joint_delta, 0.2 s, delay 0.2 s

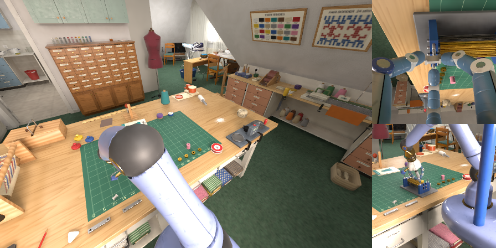R joints -33 25 -13 109 -22 53 62, 479 71 133, 7 -39 -92, 88 -40 24, 24, tips 0 -23 146, 17 11 145, -14 8 145. Torso joints 590. Camera 15 106 749, 68 -42 -60, -52 -85 0

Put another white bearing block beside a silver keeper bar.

R480572526444533533515485t500504498i497496498m500500500
